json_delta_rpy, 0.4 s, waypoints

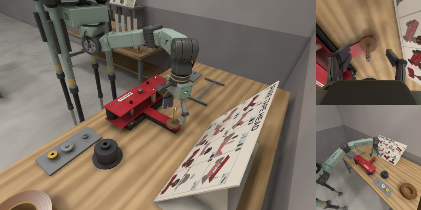R 857 -24 85, 0 0 -100, 97 -26 0, 94. Base. Camera 1178 -444 522, -56 56 -61, 68 73 5

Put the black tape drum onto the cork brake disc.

{"arm": {"position": {"x": -3.8, "y": -19.1, "z": 64.5}, "rotation": {"roll": 0.0, "pitch": 0.1, "yaw": 0.0}}}
